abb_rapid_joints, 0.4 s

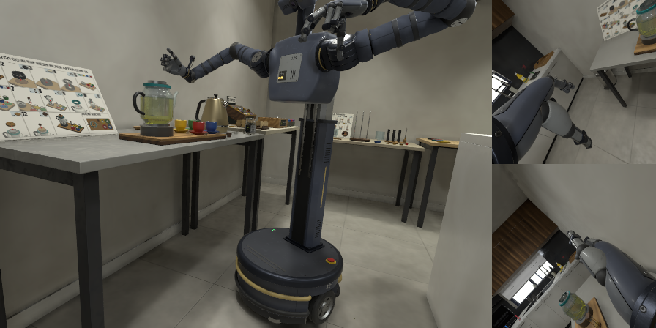R joints 30 115 -71 86 53 76 133, 387 -549 1170, 36 93 8, 90 -37 23, 0, tips 64 96 80, 23 80 105, 5 84 111, -13 79 106, -32 68 91. L joints 50 120 -42 130 115 -35 -4, 401 379 1106, 24 -9 -97, -91 33 -26, 96, tips 15 12 123, 24 -106 124, 7 -106 126, -10 -40 66, -21 -39 60. Torso joints 668. Base. Camera 997 839 931, -62 -76 -19, -78 62 7
T_ROB_R: MoveAbsJ [30.0,115.2,-70.6,86.5,53.0,76.4,133.4], vmax, fine, tool0;
T_ROB_R: g_MoveTo 0.0;
T_ROB_R: Set_thumb [64.5,95.8,80.1];
T_ROB_R: Set_index [22.7,79.9,105.1];
T_ROB_R: Set_middle [4.7,84.1,111.2];
T_ROB_R: Set_ring [-12.9,78.5,105.8];
T_ROB_R: Set_little [-32.1,68.3,91.2];
T_ROB_L: MoveAbsJ [50.2,119.8,-42.3,129.6,115.3,-35.2,-4.5], vmax, fine, tool0;
T_ROB_L: g_MoveTo 96.0;
T_ROB_L: Set_thumb [14.6,11.9,123.1];
T_ROB_L: Set_index [23.9,-106.0,124.2];
T_ROB_L: Set_middle [6.7,-105.9,125.7];
T_ROB_L: Set_ring [-9.8,-39.8,66.1];
T_ROB_L: Set_little [-21.1,-38.9,59.7];
Set_torso [667.9];
Set_base [0.0,0.0,0.0];

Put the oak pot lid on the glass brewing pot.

T_ROB_R: Set_thumb [64.5,95.9,80.0];
T_ROB_R: Set_index [22.7,80.0,105.1];
T_ROB_R: Set_middle [4.8,84.0,111.5];
T_ROB_R: Set_ring [-12.9,78.0,106.2];
T_ROB_R: Set_little [-32.1,68.4,91.2];
T_ROB_L: MoveAbsJ [50.3,119.9,-42.3,129.7,115.3,-35.2,-4.5], vmax, fine, tool0;
T_ROB_L: Set_thumb [14.3,11.7,123.1];
T_ROB_L: Set_index [23.8,-105.6,123.9];
T_ROB_L: Set_middle [6.7,-106.0,125.6];
T_ROB_L: Set_ring [-9.8,-39.7,66.1];
T_ROB_L: Set_little [-20.8,-38.8,59.7];
Set_base [0.0,0.0,-14.4];
